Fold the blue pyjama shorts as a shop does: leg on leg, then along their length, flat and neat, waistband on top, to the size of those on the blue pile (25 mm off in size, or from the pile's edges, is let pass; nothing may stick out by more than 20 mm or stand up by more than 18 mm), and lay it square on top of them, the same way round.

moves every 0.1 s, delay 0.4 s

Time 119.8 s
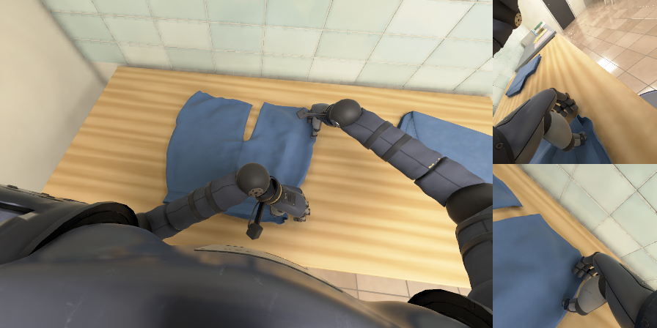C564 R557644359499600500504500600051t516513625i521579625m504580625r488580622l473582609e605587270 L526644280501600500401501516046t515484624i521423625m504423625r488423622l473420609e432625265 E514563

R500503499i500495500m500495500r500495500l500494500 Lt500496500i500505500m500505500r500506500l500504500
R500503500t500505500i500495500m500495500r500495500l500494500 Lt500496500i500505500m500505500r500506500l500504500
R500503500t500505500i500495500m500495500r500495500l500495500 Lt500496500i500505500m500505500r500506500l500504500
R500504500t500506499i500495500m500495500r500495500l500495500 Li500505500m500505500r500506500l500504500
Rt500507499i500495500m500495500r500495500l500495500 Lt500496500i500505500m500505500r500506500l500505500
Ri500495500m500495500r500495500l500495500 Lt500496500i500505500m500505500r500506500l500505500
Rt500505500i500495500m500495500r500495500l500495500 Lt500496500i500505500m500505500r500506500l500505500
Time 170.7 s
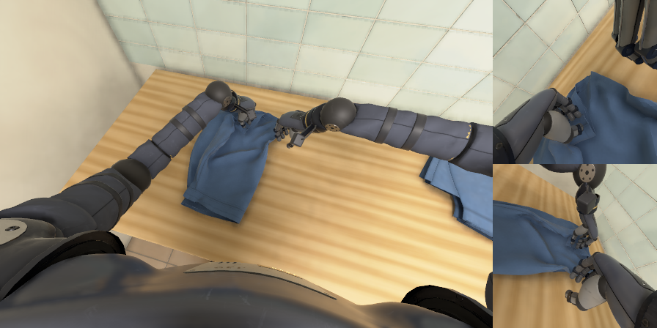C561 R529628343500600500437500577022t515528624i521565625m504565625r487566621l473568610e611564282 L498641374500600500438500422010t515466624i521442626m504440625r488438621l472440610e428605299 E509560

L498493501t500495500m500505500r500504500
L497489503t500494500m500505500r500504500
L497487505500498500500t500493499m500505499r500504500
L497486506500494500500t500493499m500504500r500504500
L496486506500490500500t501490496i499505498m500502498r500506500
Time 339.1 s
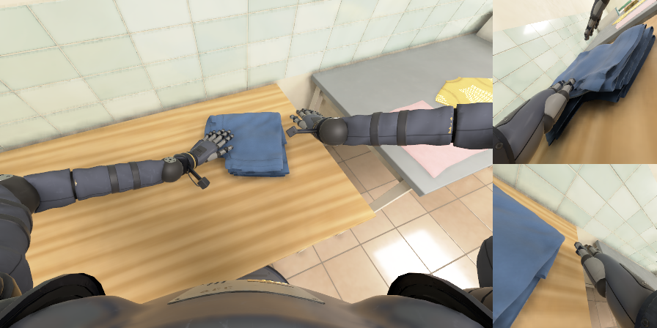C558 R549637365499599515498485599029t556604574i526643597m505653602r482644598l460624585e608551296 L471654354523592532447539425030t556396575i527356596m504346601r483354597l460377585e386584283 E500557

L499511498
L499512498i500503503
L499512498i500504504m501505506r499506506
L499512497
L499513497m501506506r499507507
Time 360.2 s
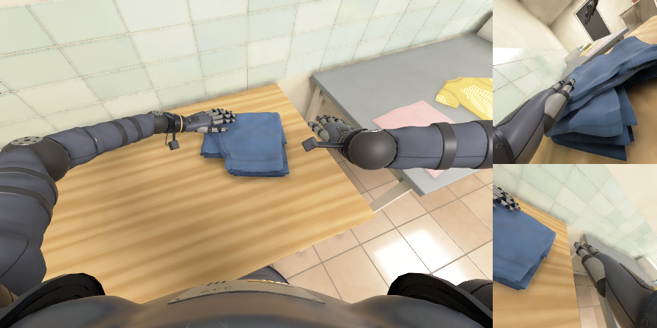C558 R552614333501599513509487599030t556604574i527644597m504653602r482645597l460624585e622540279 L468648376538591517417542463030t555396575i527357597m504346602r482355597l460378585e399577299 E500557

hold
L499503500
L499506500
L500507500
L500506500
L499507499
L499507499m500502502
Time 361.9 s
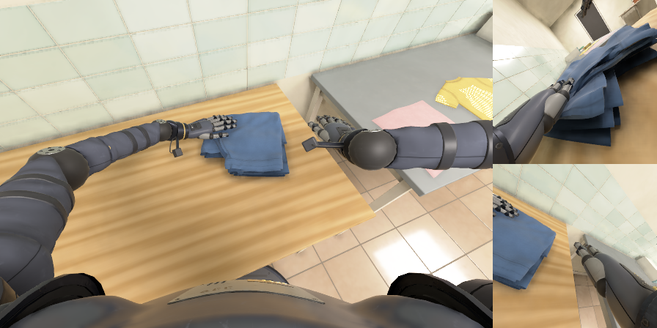C558 R552614333501599514509486599030t556604574i527644597m504653602r482645597l460624585e622540280 L468656376540590519418544463030t554395573i527355595m504345600r483354595l461377584e404583299 E500557

L498515499i499504505m500506507r500504505l499501501
Lt502503503r500505505
L498515499t500502504i499505506r500505506
Lm500507507l500502502
L497516498i499505506m500507507r500505506l500503502
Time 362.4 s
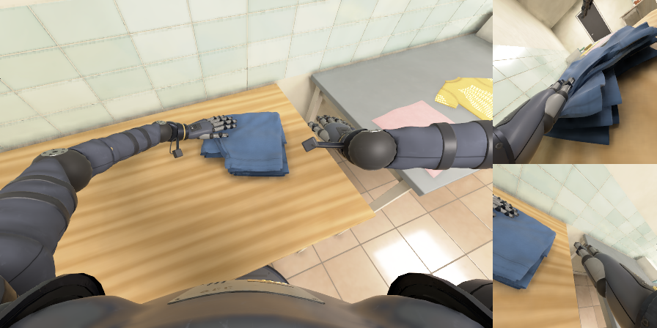C558 R552613333501599514509486599030t556604574i527644597m504653602r482645597l460624585e622540280 L468656377541589519419545463030t556395573i527355595m504345600r482353596l461376584e405585299 E500557

Lt501503504i499505506m500507507
L497517499
Lt501503504m501506508r500505505l500501502
Li499505506l500502503
Lm500507508r500506505l500501502
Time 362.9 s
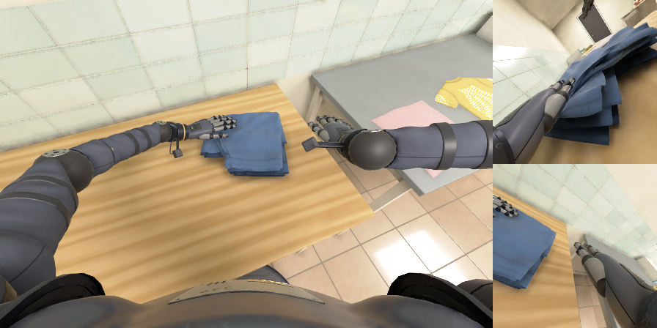C558 R552613333501599514509486599030t556604574i527644597m504653602r482645597l460624585e622540280 L468656377542589519419546464030t556396574i527356596m504346601r482354597l460377585e405585299 E500557

Li499506506m500507507
hold
L497517498i498506505
hold
hold
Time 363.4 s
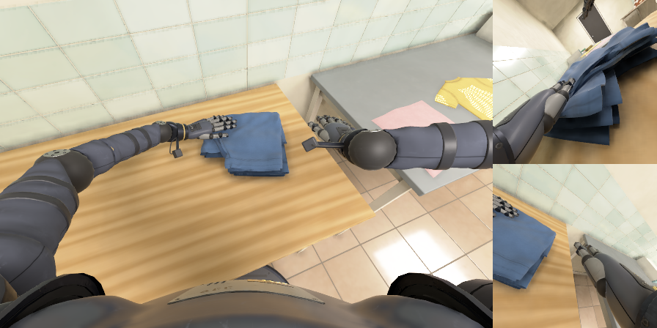C558 R552613333501599514509486599030t556604574i527644597m504653602r482645597l460624585e622540280 L468656377542588519419547464030t556396574i527356596m505346602r482355597l460378586e405585299 E500557

Lr501504505l500501501
Lt500502503i499505506
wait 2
L497508498r501505506
L497498498497499507500
L496486499497500507500l500500501
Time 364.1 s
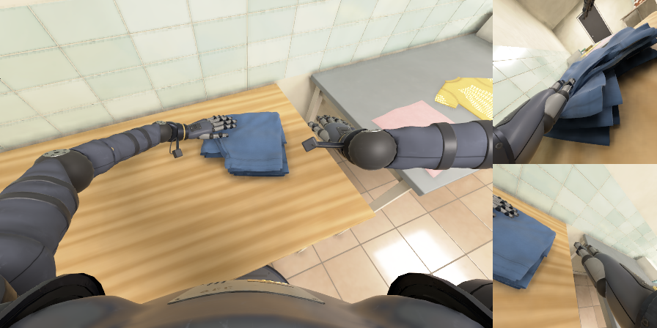C558 R552613333501599514509486599030t556604574i527644597m504653602r482645597l460624585e622540280 L468656377542589519419547464030t555396574i527356596m505346602r482355597l460378586e405585299 E500557

L495475498497500507500l501500500
L495472497498499505500t500499499i500501501m499503502r500501501l500499499
L494476496499499503500t500498497i501496496m499499498r499498497
L492482495499499502500i501495495m500495495r499496495
L490484494499499501500m500495495
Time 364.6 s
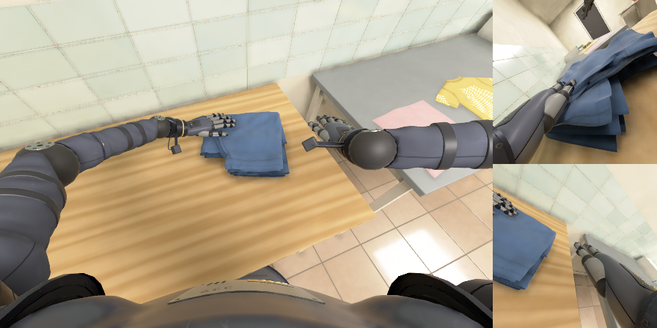C558 R552614333501599513509487599030t556604574i527644597m504653602r482645597l460624585e622540279 L467651375537591517417540462027t555398577i526361601m505351607r483359602l460378586e401580298 E500557

L486486490499499501500m500496496
L484486488499498501500m500498498r500499499
L481487486500498500500
L479488484500499500500
L476489482500499500500
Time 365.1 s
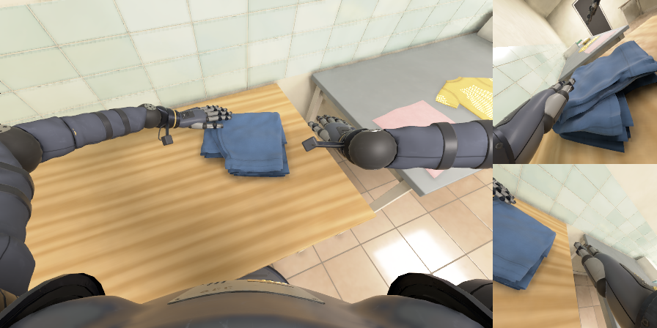C558 R552614333501599513509487599030t556604574i527644597m504653602r482645597l460624585e622540279 L463640373532593516416536460029t555396574i527357597m504348603r482356598l460377585e392567298 E500557

L474489481499498500500
L472490479499498501500
L470491476
L467492474500499500500
L465494473499498500500
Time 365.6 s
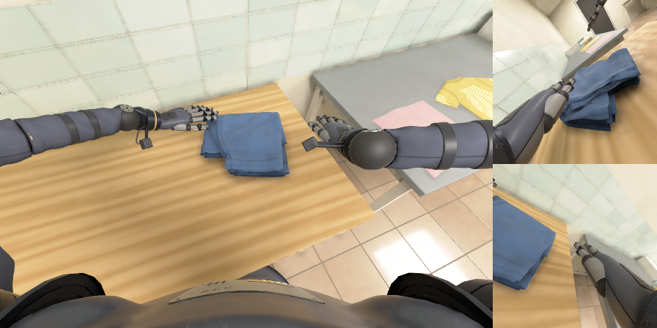C558 R552614333501599513509487599030t556604574i527644597m504653602r482645597l460624585e622540279 L452633365531594517417535457030t555396574i527357597m504346602r482355597l460377585e381560289 E500557

L463495472499498501500
L462495471
L468497476500499500500
L477498482
L488500491
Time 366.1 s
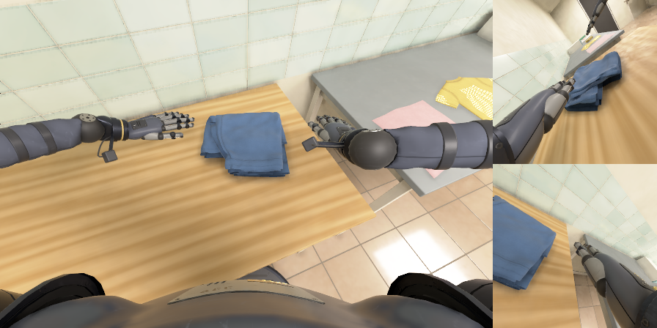C558 R552614333501599513509487599030t556604574i527644597m504653602r482645597l460624585e622540279 L432628350529594518418534453030t555396574i527357597m504346602r482355597l460377585e368554273 E500557

L497500498
hold
hold
R501497496 L498496495499499501500
R502494491499499500500 L495491489499497501500
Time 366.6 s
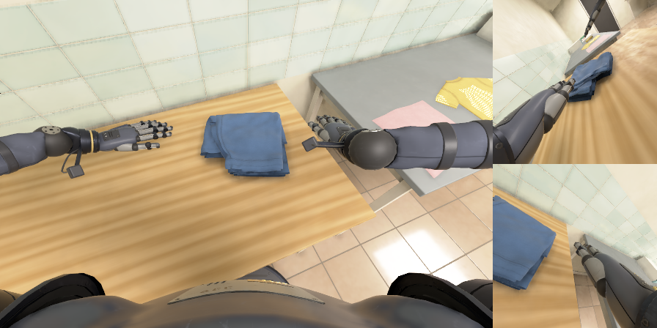C558 R552613333501599513509486599030t556604574i527644597m504653602r482645597l460624585e622540279 L420627341529594518419534452030t555396574i527357597m504346602r482355597l460377585e362552258 E500557

R503490486 L492486483499495502500
R504488483498499500500 L490482479498495502500
R504487482498499500500 L489480477497495502500
R504487483498499500500 L489480477497495503500
R503491489498500500500 L490481478498494503500
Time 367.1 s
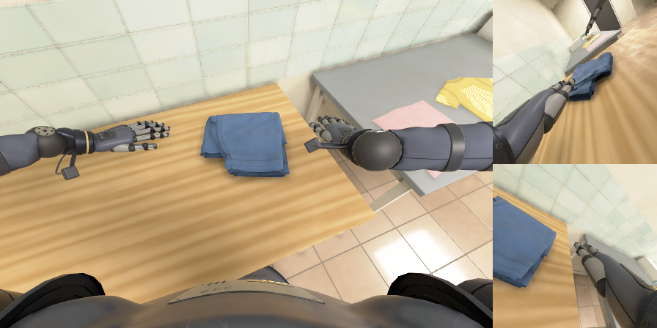C558 R553612331501599513508487599030t556604574i527644597m504653602r482645597l460624585e623539277 L419625338527595518419532450030t555396574i527357597m504346602r482355597l460377585e361551254 E500557

L491482479498495502500
L494489487498497501500
hold
hold
hold
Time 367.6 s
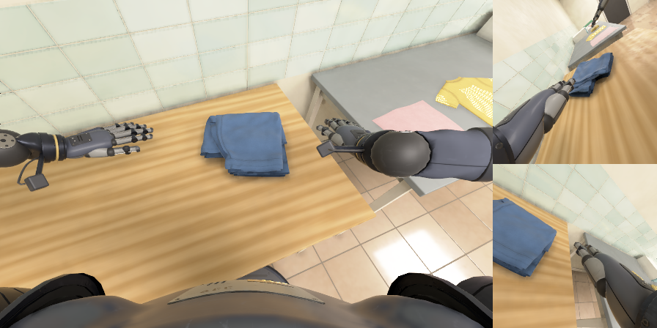C558 R555606322500600510507490599030t556604574i527644597m504653602r482645597l460624585e627538270 L412613325520597516424526440030t555396574i527357597m504346602r482355597l460377585e358548236 E500557

hold
R500499499
hold
hold
hold
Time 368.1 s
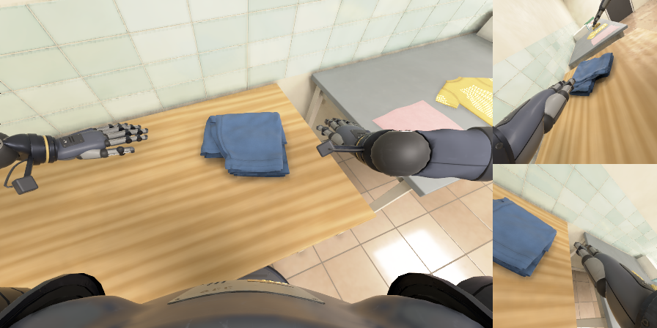C558 R555606322501600509507491599030t556604574i527644597m504653602r482645597l460624585e627538270 L411612323519597515425525438030t555396574i527357597m504346602r482355597l460377585e358548231 E500557

Lt503502501i500502502
Lt519519511i498509510m500507506r501502502
Lt521548530i496523520m500521516r502511511l502503504
Lt501576544i495531523m500533519r503521517l506508509
Lt457591540i496524515m500531515r504525518l509515514
Lt445573523i498517509m500524509r503527514l510515513
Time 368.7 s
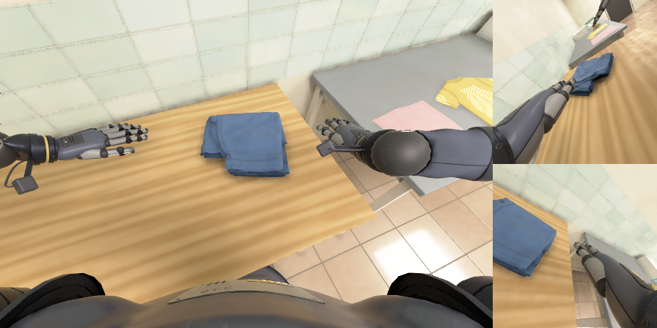C558 R555606322501600509507491599030t556604574i527644597m504653602r482645597l460624585e627538270 L411612323519597515425525438030t557397575i527358598m504347602r482355597l460377585e358548231 E500557

Lt456543505m500516504r502517507
Lt481520497r501511504l503505504
Lt489508498
hold
hold
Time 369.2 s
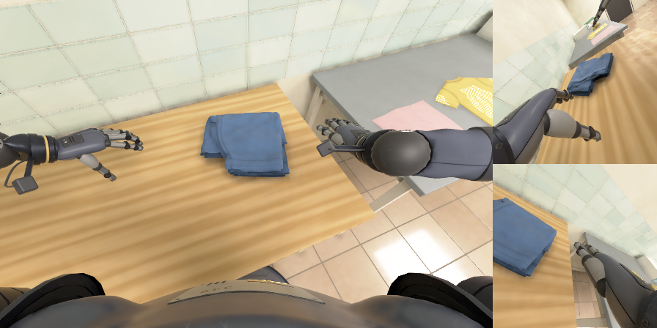C558 R555606322501600509507491599030t556604574i527644597m504653602r482645597l460624585e627538270 L411612323519597515425525438096t531500626i521391623m504387624r487387620l470392600e358548231 E500557

hold
hold
hold
hold
hold
